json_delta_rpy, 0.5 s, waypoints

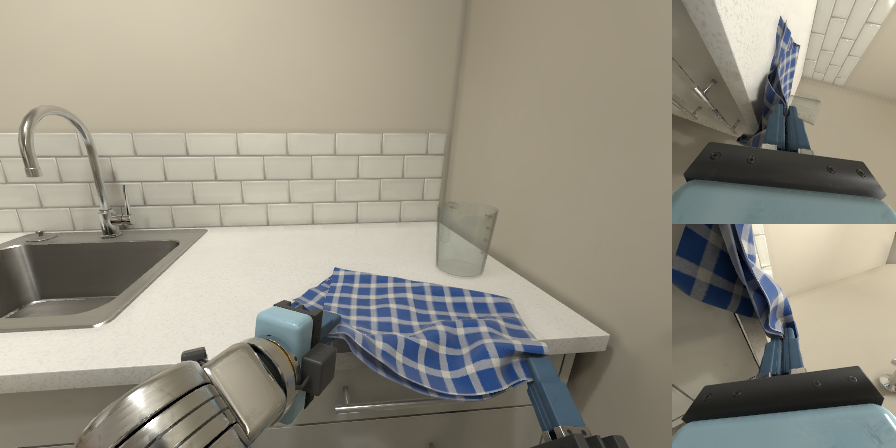R 261 366 916, 11 87 47, -3 -47 88, 5. L -3 416 965, 47 84 -27, 13 23 96, 7. Camera -21 95 1201, 9 95 -29, 100 -9 0

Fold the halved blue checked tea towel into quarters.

{"right": {"position": {"x": -4.9, "y": -0.2, "z": 66.1}, "rotation": {"roll": -0.4, "pitch": 0.1, "yaw": 0.5}, "grip": 0.00}, "left": {"position": {"x": -5.2, "y": 24.4, "z": 58.3}, "rotation": {"roll": -0.5, "pitch": 0.4, "yaw": 0.5}, "grip": 0.06}}
